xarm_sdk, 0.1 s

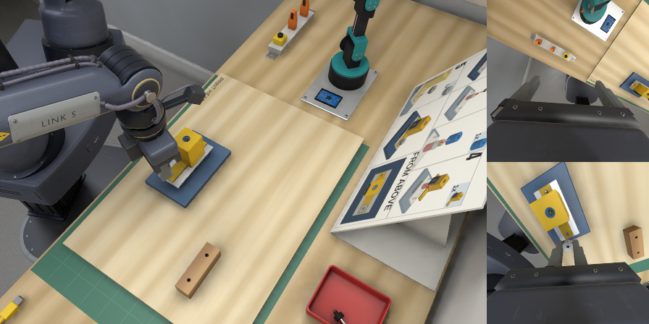R 372 -178 844, 0 0 -100, 72 -69 0, 19. L 512 252 1021, 0 0 -100, 0 -100 0, 110. Base. Camera 604 -531 1459, -12 53 -84, 98 19 -2
right.set_servo_cartesian([372.3, -177.8, 843.8, -179.9, 0.1, 46.2])
right.set_gripper_position(149)
left.set_servo_cartesian([512.4, 252.5, 1021.0, 180.0, 0.1, 0.0])
left.set_gripper_position(850)
base.move(0.0, 0.0, 0.0)

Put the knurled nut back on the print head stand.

right.set_servo_cartesian([381.3, -170.1, 841.1, -179.9, 0.1, 55.2])
right.set_gripper_position(0)
left.set_servo_cartesian([512.5, 252.2, 1021.1, 180.0, 0.1, 0.0])
